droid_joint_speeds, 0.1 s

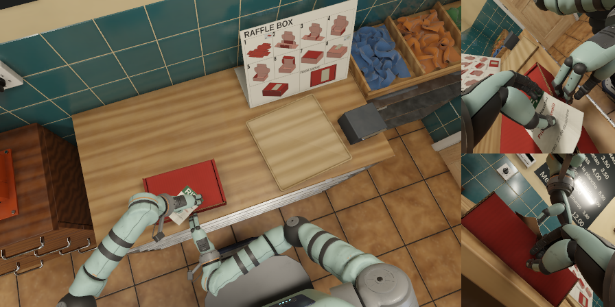R joints 42 -3 -92 89 83 130 -133, 353 117 45, 76 0 -64, 64 0 76, 10, tips 13 29 105, 18 50 105, 3 52 106. L joints 41 51 -43 112 104 -78 -9, 397 117 87, 0 0 -100, -9 100 0, 45, tips 13 -10 105, 18 -70 105, 4 -66 105. Torso joints 310. Base. Camera 251 31 1010, 28 -10 -95, -33 -94 1

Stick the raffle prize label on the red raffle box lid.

[-0.01, -0.01, 0.00, 0.00, -0.02, 0.01, -0.02, 0.88, 0.000, 0.000, 0.000, 0.000, 0.000, 0.000, 0.000, 0.000, 0.000, -0.17, 0.24, 0.23, 0.29, 0.04, 0.20, 0.11, 0.53, 0.000, 0.000, 0.000, 0.000, 0.011, 0.000, 0.000, 0.000, 0.000, 0.000, 0.000, 0.000, 0.00]
